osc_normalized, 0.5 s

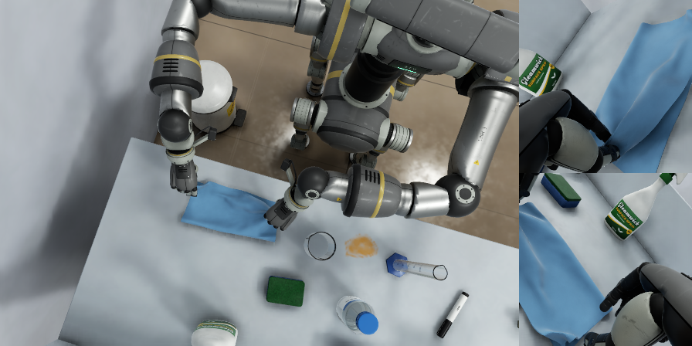R 617 -424 85, 5 1 -100, 94 33 5, 16, tips 13 19 104, 13 59 105, 5 37 62, -9 34 56, -18 32 50. L 629 -203 43, 0 0 -100, -86 51 0, 0, tips 13 -35 104, 14 -47 105, 6 -38 55, -8 -35 49, -18 -35 44. Camera 706 -226 1059, -17 -5 -99, -28 96 0

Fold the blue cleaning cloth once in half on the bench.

[0.000, 0.000, 0.000, 0.000, 0.000, 0.000, 0.61, 0.000, 0.000, 0.000, 0.000, 0.000, 0.000, 0.000, 0.000, 0.000, 0.000, 0.000, 0.000, 0.000, 0.000, 0.000, -0.022, 0.004, -0.053, 0.013, 0.030, 0.249, 0.99, 0.000, 0.000, 0.000, 0.000, 0.000, 0.000, 0.000, 0.000, 0.000, 0.000, 0.000, 0.000, 0.000, 0.000, 0.000]
